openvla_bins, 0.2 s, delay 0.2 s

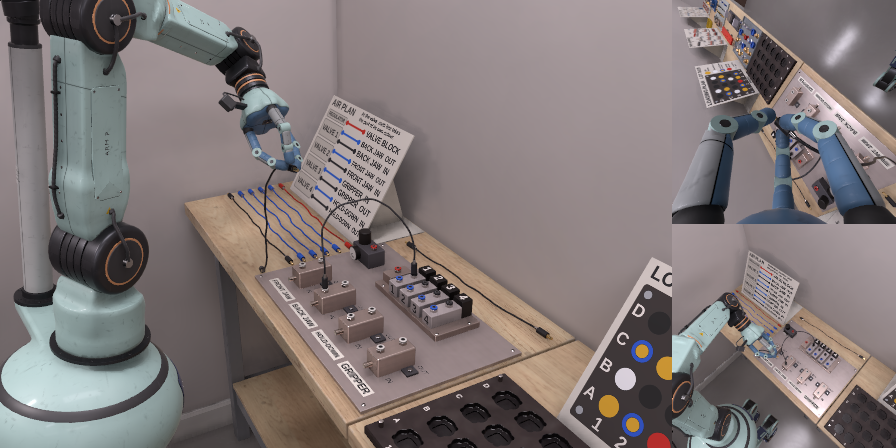R -90 -109 1183, 40 86 -31, -32 45 84, 13, tips 0 -20 147, 3 1 144, -19 9 150. Camera 755, -2 -90 -44

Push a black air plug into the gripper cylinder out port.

128 115 120 128 127 128 1 128 128 128 128 128 128 128 128 128
